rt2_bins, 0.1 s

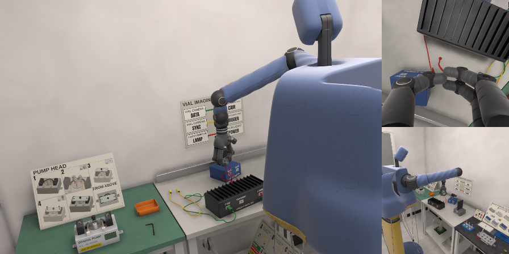R 745 -156 159, 0 0 -100, -17 99 0, 0, tips 0 -8 159, 15 5 160, -15 5 160. Base. Camera -505 833 860, 81 -52 -29, -56 -82 -11

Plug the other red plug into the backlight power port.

0 128 128 128 128 128 128 255 128 128 128 128 128 128 128 128 128 128 128 128
